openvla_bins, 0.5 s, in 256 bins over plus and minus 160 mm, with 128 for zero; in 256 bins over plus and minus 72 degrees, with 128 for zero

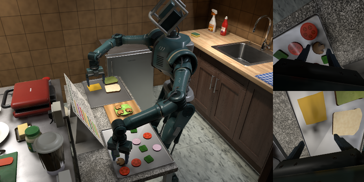R -293 -56 1671, 0 85 52, 92 -20 32, 100. L -80 342 1147, 0 85 52, -95 -17 28, 55. Base. Camera 915, 0 -85 -52

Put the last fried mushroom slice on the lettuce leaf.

128 128 128 128 128 128 233 128 133 132 128 128 128 95 128 128 128
